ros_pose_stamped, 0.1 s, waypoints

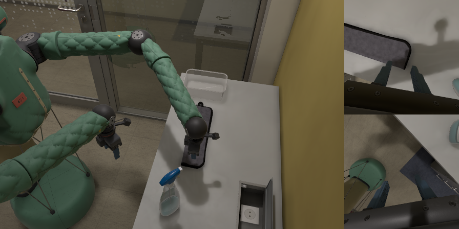R 619 -168 221, 0 0 -100, 82 -57 0, 60. L 941 -23 117, 0 17 -98, 3 -98 -17, 45. Camera 1016 -820 1220, -15 66 -73, 98 22 0
right_pose: {position: {x: 0.6191, y: -0.1677, z: 0.2210}, orientation: {x: 0.887, y: 0.461, z: 0.001, w: 0.000}}
right_gripper: {position: 0.0604}
left_pose: {position: {x: 0.9408, y: -0.0228, z: 0.1175}, orientation: {x: -0.996, y: -0.017, z: 0.000, w: 0.088}}
left_gripper: {position: 0.0448}

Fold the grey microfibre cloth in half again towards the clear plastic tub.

right_pose: {position: {x: 0.6190, y: -0.1683, z: 0.2204}, orientation: {x: 0.884, y: 0.467, z: 0.002, w: -0.001}}
left_pose: {position: {x: 0.9422, y: -0.0238, z: 0.0716}, orientation: {x: -0.996, y: -0.017, z: 0.001, w: 0.088}}
